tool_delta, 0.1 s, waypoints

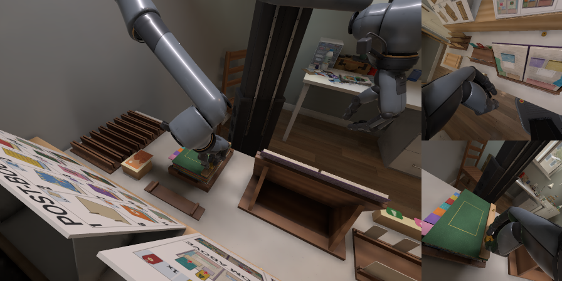R 30 429 413, 0 100 0, 65 0 76, 12, tips 15 32 123, 25 60 124, 6 61 124, -14 43 57. L 385 242 408, -13 90 43, -42 -44 79, 10, tips 17 -33 124, 25 -60 124, 6 -61 125, -14 -61 121. Base. Camera 513, 5 64 77, 100 -8 0

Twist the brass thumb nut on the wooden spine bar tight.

R500501501501500569488t503505499i500499500m500497499r500499503 L500500500500501499501t500500500i500500500m500501499r500500500 B500500500
